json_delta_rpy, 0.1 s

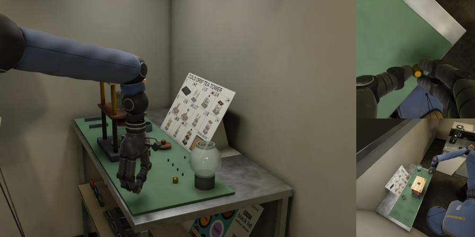R 641 -478 63, -2 -3 -100, -72 -69 3, 6, tips 0 -16 177, 15 13 178, -15 13 178. Base. Camera 482 -1605 643, 24 92 -31, 97 -25 1

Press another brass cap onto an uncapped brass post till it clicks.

{"arm": {"grip": 0.00}}
